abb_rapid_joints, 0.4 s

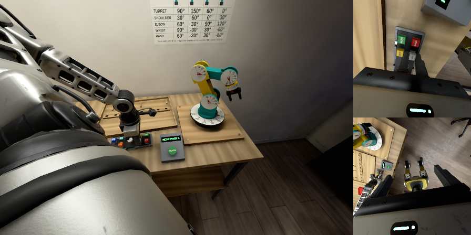R joints 156 -5 -140 47 -12 111 -146, 402 -41 536, 0 0 -100, 0 -100 0, 110. L joints 17 115 -60 136 78 -44 -1, 203 405 49, 0 0 -100, -57 -82 0, 17. Torso joints 465. Base. Head 45 43. Camera 99 59 483, 52 52 -68, 71 -71 0
T_ROB_R: MoveAbsJ [156.4,-4.9,-140.4,47.0,-12.0,111.0,-145.9], vmax, fine, tool0;
T_ROB_R: g_MoveTo 110.0;
T_ROB_L: MoveAbsJ [16.7,115.2,-60.1,135.5,77.9,-44.2,-1.2], vmax, fine, tool0;
T_ROB_L: g_MoveTo 17.4;
Set_torso [464.5];
Set_base [0.0,0.0,0.0];
Set_head [44.9,43.0];

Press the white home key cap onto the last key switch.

T_ROB_R: MoveAbsJ [156.3,-5.0,-140.4,46.9,-12.0,111.1,-145.9], vmax, fine, tool0;
T_ROB_L: MoveAbsJ [16.0,113.6,-60.5,134.8,75.9,-44.1,-0.2], vmax, fine, tool0;
T_ROB_L: g_MoveTo 9.1;
Set_base [-0.1,0.0,0.0];
